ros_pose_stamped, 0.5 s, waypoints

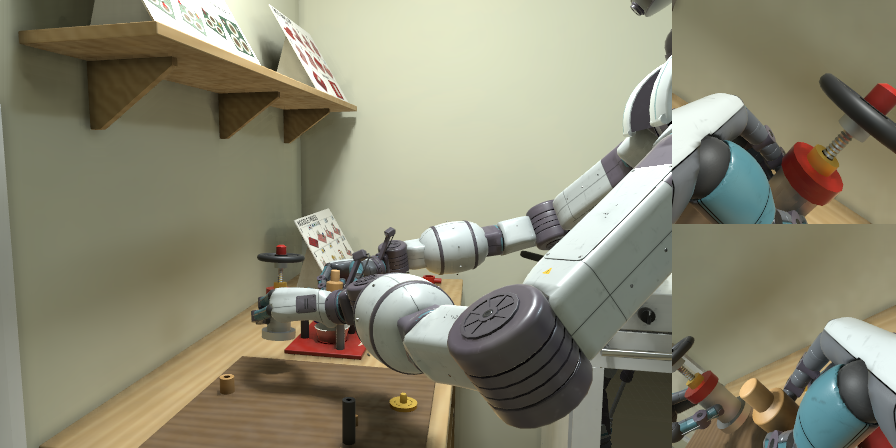R 779 -144 131, -13 94 -31, 99 14 0, 16, tips 22 32 153, 23 82 155, 9 56 79. L 819 74 134, 65 -64 -42, -73 -67 -11, 36, tips 23 -26 154, 29 -83 155, 6 -82 155. Base. Camera 281 1089 457, 37 -92 -12, -93 -37 -1
right_pose: {position: {x: 0.7789, y: -0.1445, z: 0.1310}, orientation: {x: -0.531, y: -0.610, z: -0.385, w: 0.443}}
right_gripper: {position: 0.0157}
right_thumb: {thumb_x: 0.0219, thumb_y: 0.0325, thumb_z: 0.1527}
right_index: {index_x: 0.0229, index_y: 0.0815, index_z: 0.1546}
right_middle: {middle_x: 0.0086, middle_y: 0.0557, middle_z: 0.0786}
left_pose: {position: {x: 0.8186, y: 0.0737, z: 0.1338}, orientation: {x: 0.759, y: -0.369, z: 0.509, w: 0.172}}
left_gripper: {position: 0.0358}
left_thumb: {thumb_x: 0.0228, thumb_y: -0.0263, thumb_z: 0.1535}
left_index: {index_x: 0.0287, index_y: -0.0827, index_z: 0.1550}
left_middle: {middle_x: 0.0057, middle_y: -0.0823, middle_z: 0.1552}
base: {forward: 0.0000, left: 0.0000, turn_left: 0.000}

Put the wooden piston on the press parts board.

right_pose: {position: {x: 0.7783, y: -0.1444, z: 0.1312}, orientation: {x: -0.531, y: -0.610, z: -0.386, w: 0.443}}
right_gripper: {position: 0.0005}
right_thumb: {thumb_x: 0.0225, thumb_y: 0.0415, thumb_z: 0.1507}
right_index: {index_x: 0.0240, index_y: 0.0717, index_z: 0.1524}
right_middle: {middle_x: 0.0087, middle_y: 0.0556, middle_z: 0.0791}
left_pose: {position: {x: 0.8202, y: 0.0917, z: 0.0937}, orientation: {x: 0.766, y: -0.348, z: 0.516, w: 0.163}}
left_gripper: {position: 0.0205}
left_thumb: {thumb_x: 0.0288, thumb_y: -0.0562, thumb_z: 0.1455}
left_index: {index_x: 0.0291, index_y: -0.0645, index_z: 0.1498}
left_middle: {middle_x: 0.0064, middle_y: -0.0712, middle_z: 0.1510}
base: {forward: -0.0001, left: -0.0001, turn_left: 0.000}
